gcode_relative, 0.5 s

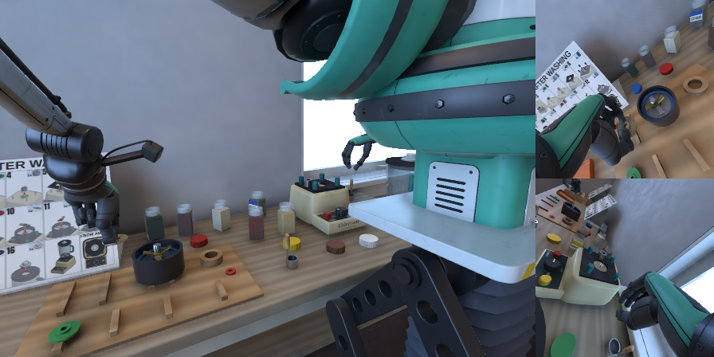R 539 -271 151, 12 24 -96, 42 87 26, 10, tips 15 35 124, 21 59 125, 4 60 125, -12 60 122, -27 62 109. L 311 473 124, -1 0 -100, -100 -5 1, 4, tips 18 -33 106, 19 -61 107, 6 -44 64, -10 -42 57, -21 -42 52. Base. Camera -214 372 343, 90 -36 -24, -38 -92 -3

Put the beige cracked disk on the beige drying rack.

T1 G91 G1 X0.0 Y0.0 Z0.0 A0.0 B0.0 C0.0 S9.8
T2 G91 G1 X-22.6 Y52.2 Z-67.8 A0.2 B0.0 C2.8 S0.0
